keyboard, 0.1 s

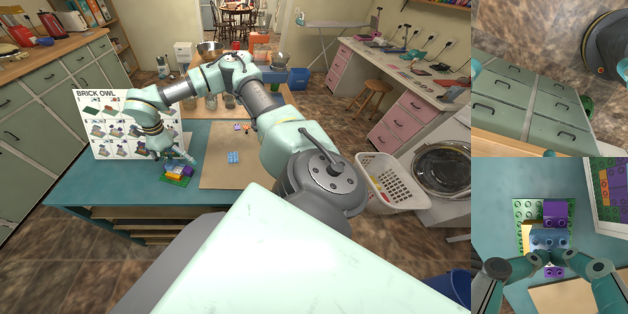R -257 481 390, 0 100 1, 73 -1 68, 71, tips 0 -8 146, 8 4 147, -98 57 126. L -521 341 -226, 0 100 0, 59 0 81, 142, tips 0 82 147, 71 -41 147, -71 -41 147. Base. Head -54 50. Camera 1436, 0 77 64, 100 0 0

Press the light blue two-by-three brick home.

R> a1 f3 x1
